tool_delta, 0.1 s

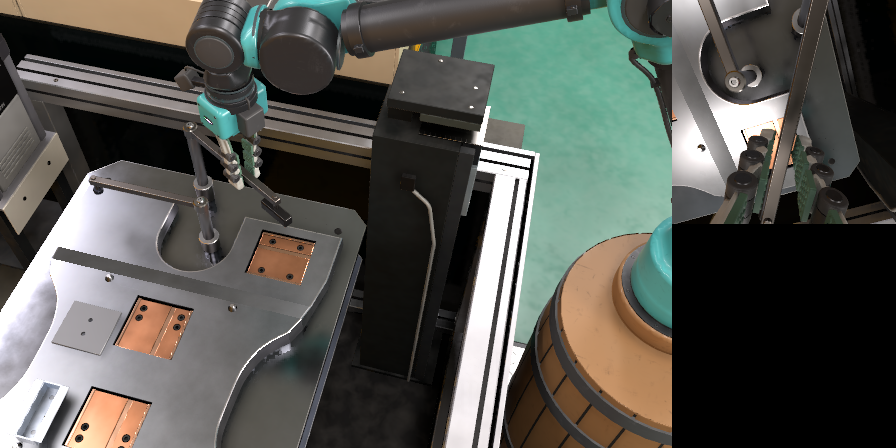R -140 815 706, 0 100 0, 71 0 70, 18. Camera 990, 0 80 60, 100 0 0

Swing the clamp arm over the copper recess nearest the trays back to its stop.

R500497500500500502500
